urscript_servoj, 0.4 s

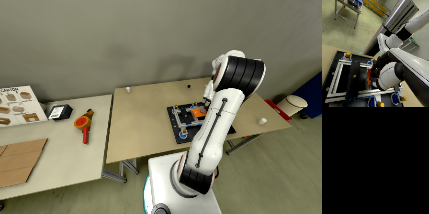R joints 34 28 89 -48 124 130, 414 -289 134, -1 0 -100, -90 45 0, 24, tips 21 45 177, 34 89 178, 8 90 178, -14 58 82, -31 59 74. Torso joints 514. Base. Camera 16 140 726, 62 -12 -78, -19 -98 0
servoj([0.5941, 0.4904, 1.5568, -0.8391, 2.1592, 2.2746])
rq_move(210)
set_thumb([0.021, 0.045, 0.177])
set_index([0.034, 0.089, 0.178])
set_middle([0.008, 0.090, 0.178])
set_ring([-0.014, 0.058, 0.082])
set_little([-0.031, 0.059, 0.074])
set_torso([0.514])
set_base([0.000, 0.000, 0.0000])

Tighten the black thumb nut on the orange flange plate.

servoj([0.4512, 0.3472, 1.7676, -1.0033, 1.8774, 1.9587])
rq_move(188)
set_thumb([0.021, 0.038, 0.177])
set_index([0.034, 0.095, 0.178])
set_middle([0.008, 0.095, 0.178])
set_ring([-0.014, 0.057, 0.085])
set_little([-0.030, 0.057, 0.077])
set_base([0.000, 0.000, -0.0003])
